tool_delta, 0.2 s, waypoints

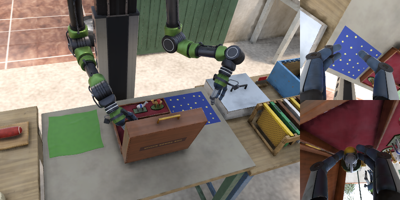R 8 922 727, 67 74 5, -5 -3 100, 27, tips 0 -21 145, 12 23 146, -12 22 147. L 404 851 876, 3 100 -8, -66 -5 -75, 40, tips 0 29 145, 12 -28 147, -12 -28 147. Base. Camera 985, 6 71 70, 100 -9 0

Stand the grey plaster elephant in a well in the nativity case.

R499502496497493513485t500515495i500488497m500487496 L500500500500500500499t500501500i500500500m500500500 B500500500
